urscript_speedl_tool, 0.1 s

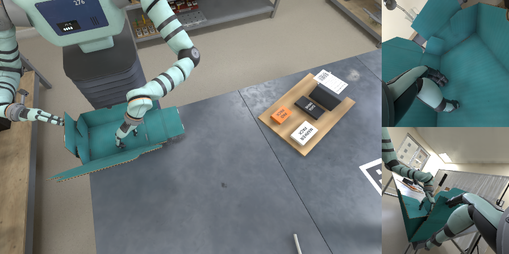R -493 616 363, 69 72 4, 67 -62 -42, 81, tips 13 -11 103, 18 89 104, 4 90 105. L -259 709 330, 0 100 0, 72 0 70, 46, tips 13 -10 104, 18 -69 105, 3 -70 105. Base. Camera 1483, -1 88 47, 100 2 0

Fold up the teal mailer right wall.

speedl(in_tool([0.035, 0.014, 0.022, 0.09, 0.04, 0.07]), a=5) # right
rq_move(0) # right
set_thumb([0.000, 0.000, 0.000]) # right
set_index([0.000, 0.000, 0.000]) # right
set_middle([0.000, 0.000, 0.000]) # right
speedl(in_tool([0.000, 0.000, 0.000, 0.00, 0.00, 0.00]), a=5) # left
rq_move(108) # left
set_thumb([0.000, 0.000, 0.000]) # left
set_index([0.000, 0.000, 0.000]) # left
set_middle([0.000, 0.000, 0.000]) # left
set_base([0.000, 0.000, 0.00])
